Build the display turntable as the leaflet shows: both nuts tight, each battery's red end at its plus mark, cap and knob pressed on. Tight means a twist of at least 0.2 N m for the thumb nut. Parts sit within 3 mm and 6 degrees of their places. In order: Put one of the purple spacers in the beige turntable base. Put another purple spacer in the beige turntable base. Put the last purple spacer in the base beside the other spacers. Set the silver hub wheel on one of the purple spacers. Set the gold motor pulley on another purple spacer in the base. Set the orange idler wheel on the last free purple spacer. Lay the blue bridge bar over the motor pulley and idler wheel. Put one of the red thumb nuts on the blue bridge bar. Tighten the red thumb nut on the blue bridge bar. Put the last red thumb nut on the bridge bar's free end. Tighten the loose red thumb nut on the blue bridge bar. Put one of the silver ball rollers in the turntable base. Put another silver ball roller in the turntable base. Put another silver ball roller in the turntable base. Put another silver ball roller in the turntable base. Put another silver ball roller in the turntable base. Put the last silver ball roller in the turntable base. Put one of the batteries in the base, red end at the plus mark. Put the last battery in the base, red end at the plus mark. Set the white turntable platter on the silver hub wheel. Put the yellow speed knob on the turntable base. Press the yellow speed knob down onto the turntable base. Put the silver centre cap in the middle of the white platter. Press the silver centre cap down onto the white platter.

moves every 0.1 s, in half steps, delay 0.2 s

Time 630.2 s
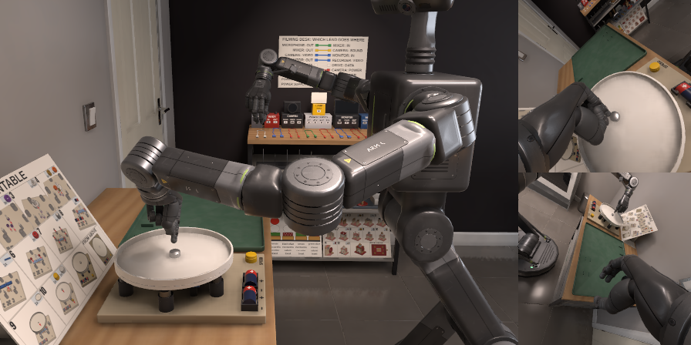C516 R500559643500600500467499406036t515521624i524572625m506572625r490540566l479539560e576531652 L452594468501600498501498400000t521456592i516441627m506457574r490460567l478461559e519551415

Lt498536506
Lt499518498
hold
Lt500503499
hold
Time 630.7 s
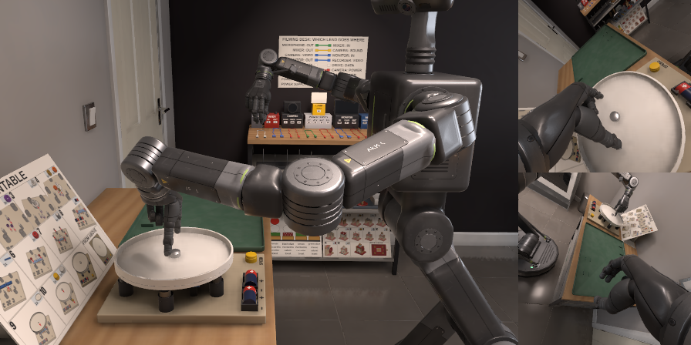C516 R500559643500600500467500406036t515521624i524572625m506572625r490540566l479539560e576531652 L452594468501600498501498400067t515510624i515399625m506457574r490460567l479461559e519551415

Lt500494501i500504500
Lt500488501i500510500
Lt500486500
Lt500488496i500505498
Lt500489490i500507490
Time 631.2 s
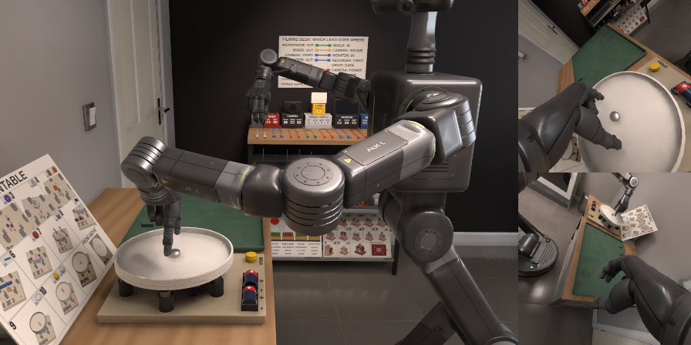C516 R500559643500600500467500406036t515521624i524572625m506572625r490540566l479539560e576531652 L452594468501600498501498400055t515503624i515408627m506457574r490460567l479461559e519551415

Lt500488484i500512482
Lt501491486i501510484
Lt500493493i501506493
Lt500494498i500504500m500500499r500500498l500500499
Lt500497499i500502499m501500500r500500499l501500500
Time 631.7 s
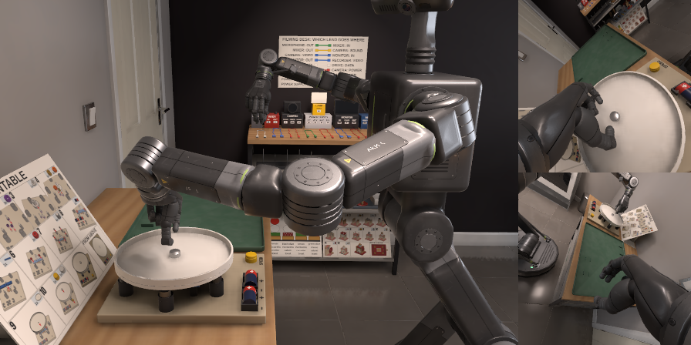C516 R500559643500600500467500406036t515521624i524572625m506572625r490540566l479539560e576531652 L452594468501600498501498400029t516484608i516423608m506457574r490460567l479461559e519551415

Lt500494498i501507497m500500499
Lt501487496i502513494m500500497r500499498l500499498
Lt500501500i500501500m499500500r500500501l500500501
Lt500505501i499495502m500500502r500500501l500500501
L502500500t500507502m500500502
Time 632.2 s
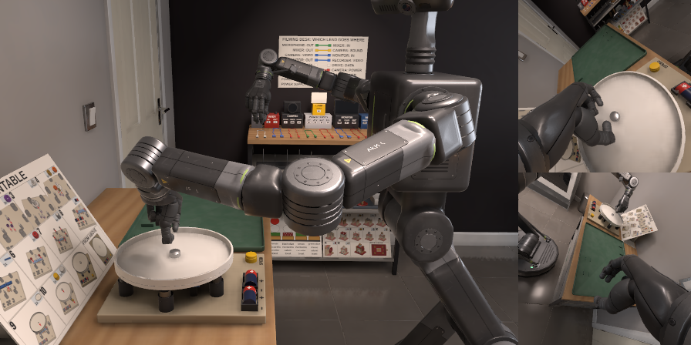C516 R500559643500600500467500406036t515521624i524572625m506572625r490540566l479539560e576531652 L452594468501600498501498400012t516472605i518434604m506457572r490460565l479461558e519551415

L504502499
L504508499
L502512498
L500516498
L502518500
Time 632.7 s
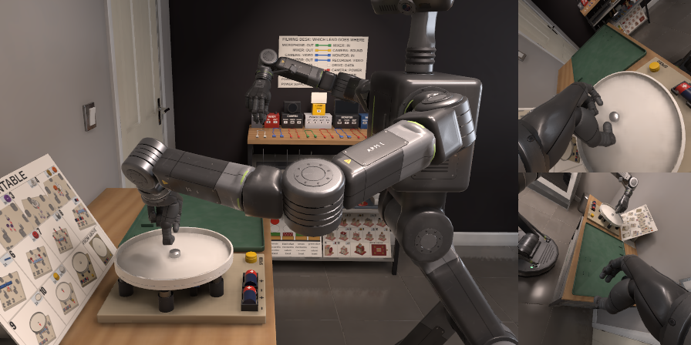C516 R500559643500600500467499406036t515521624i524572625m506572625r490540566l479539560e576531652 L452596468501600498501498400022t517479607i517427607m506457574r490460566l479461560e519552416

L502520500
L502520498
L501518496
L502514498
L502512498
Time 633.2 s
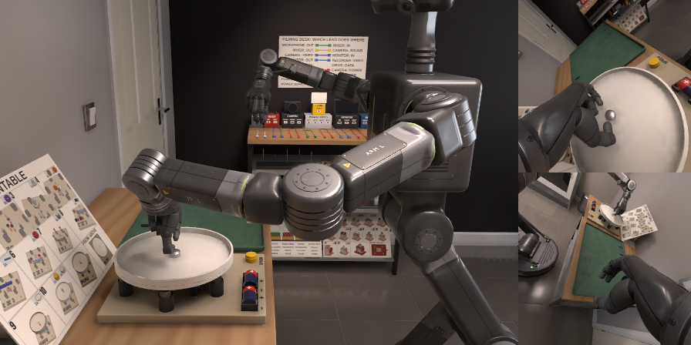C516 R500559643500600500467499406036t515521624i524572625m506572625r490540566l479539560e576531652 L452601468501600498501498400022t517479607i517427607m506457574r490460566l479461560e519554416

L502510500
L502510498
L502510498
L504508497
L504504499
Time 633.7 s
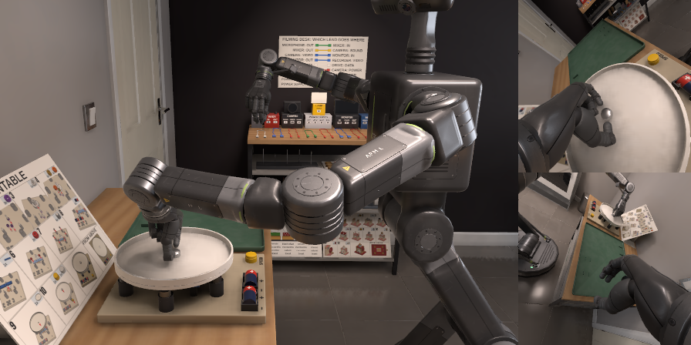C516 R500559643500600500467499406036t515521624i524572625m506572625r490540566l479539560e576531652 L452604468501600498501498400022t517479607i517427607m506457574r490460566l479461560e519556417

hold
hold
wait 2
Lt501495500i501505501
hold
L504498499i500505500
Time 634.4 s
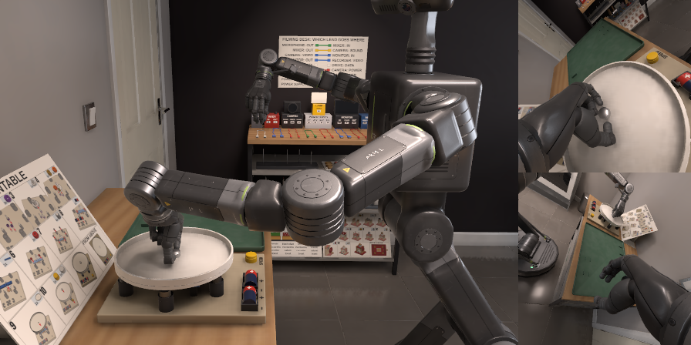C516 R500559643500600500467500406036t515521624i524572625m506572625r490540566l479539560e576531652 L452605468501600498501498400021t517478607i517428608m506457574r490460566l479461560e520556417

Lt500498500i500506500
Lt500498500
Lt500498500i501505500
Lt500497500i501506500
Lt500496499i500501499
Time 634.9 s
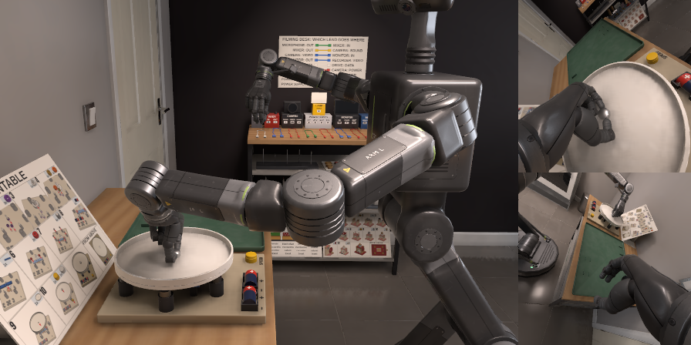C516 R500559643500600500467499406036t515521624i524572625m506572625r490540566l479539560e576531652 L452605469501600498501498400011t517473607i518437609m506457574r490460566l479461560e520556417

Lt500499499i500502498
Lt500498498i500504497m500500497r500500497l500500498
Li501504498l501500497
Lt500498499i501505498m500500497r500500497
L502498498m500500497r500500497l501499497
Lm500500497r500500497
Lm500500497
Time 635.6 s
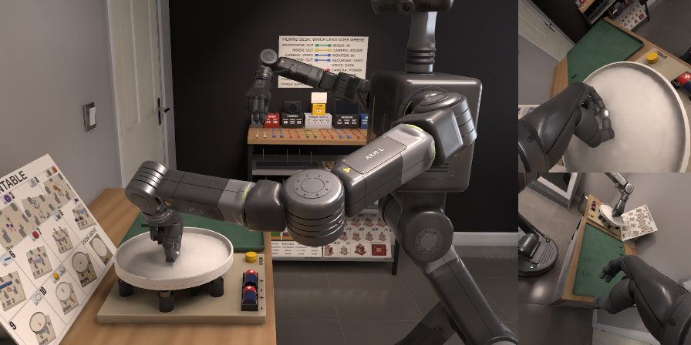C516 R500559643500600500467499406036t515521624i524572625m506572625r490540566l479539560e576531652 L452605468501600498501498400010t518471606i518437608m506457570r490460562l479461556e520556417

L500498498r500499498l500499498
L500496498
L500494498m500499499
L501492496t500499500i501504499m500499500l500500501
L501492496
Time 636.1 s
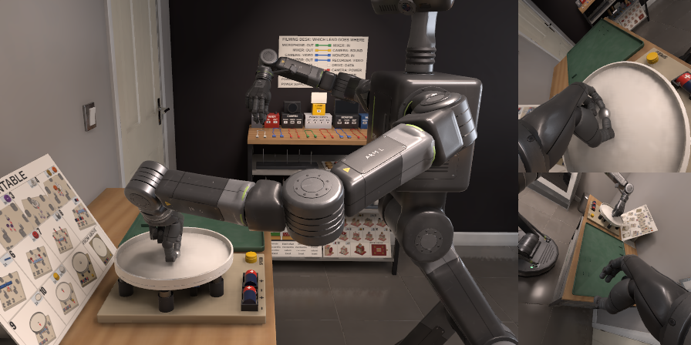C516 R501559643500600500467500406036t515521624i524572625m506572625r490540566l479539560e576531652 L452605468501600498501498400010t518471606i518437608m506456567r490459559l479459553e520556417

Lm500500501r500500501
L502494498i500505497
Lt500499499
L502494498m500500499r500499499
Ll500500499
